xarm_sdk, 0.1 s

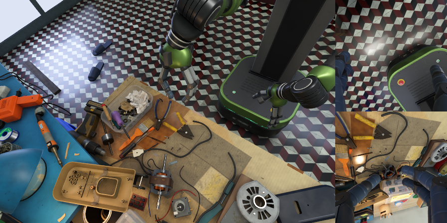R 677 -139 861, 41 29 -87, -22 95 21, 35, tips 0 -27 145, 12 25 147, -12 25 147. L 400 77 574, 9 -12 -99, -60 -80 4, 126, tips 0 75 145, 12 -74 147, -12 -74 147. Camera 899 77 1299, -31 -41 -86, -61 78 -15
right.set_servo_cartesian([677.3, -138.6, 861.5, 166.1, 26.9, -173.6])
right.set_gripper_position(236)
right.move_thumb(0.0, -26.8, 145.4)
right.move_index(11.5, 25.4, 146.5)
right.move_middle(-11.5, 25.4, 146.5)
left.set_servo_cartesian([400.0, 76.8, 573.9, 177.5, -8.3, -36.8])
left.set_gripper_position(850)
left.move_thumb(0.0, 75.2, 145.4)
left.move_index(11.5, -74.1, 146.5)
left.move_middle(-11.5, -74.1, 146.5)

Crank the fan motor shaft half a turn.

right.set_servo_cartesian([677.4, -138.6, 861.3, 166.1, 26.8, -173.5])
right.set_gripper_position(239)
right.move_thumb(0.0, -27.1, 145.3)
right.move_index(11.5, 25.5, 146.6)
right.move_middle(-11.5, 25.5, 146.6)
left.set_servo_cartesian([400.6, 76.9, 544.4, 177.5, -8.3, -36.9])
